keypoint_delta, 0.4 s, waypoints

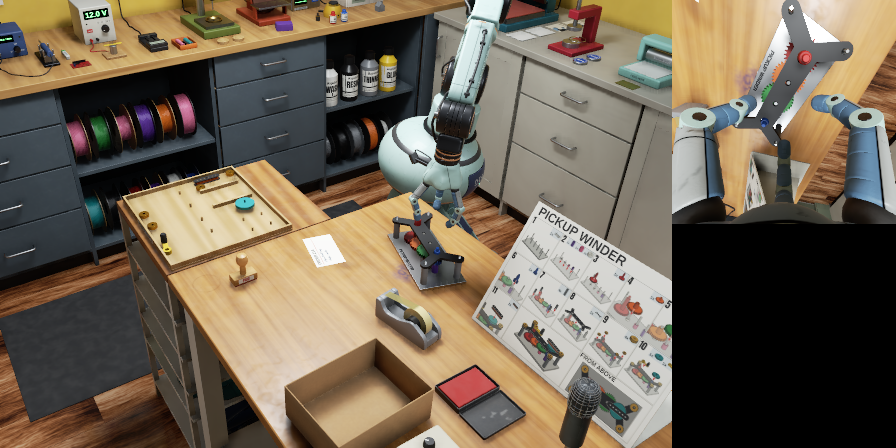R 245 885 1350, -9 100 0, 96 9 27, 70, tips 0 -43 146, 37 21 146, -37 22 146. Base. Camera 1824, 0 56 83, 100 -1 0

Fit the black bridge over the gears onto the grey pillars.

R497500495514503512492499492t500504499i495497500m505497499 B500500500
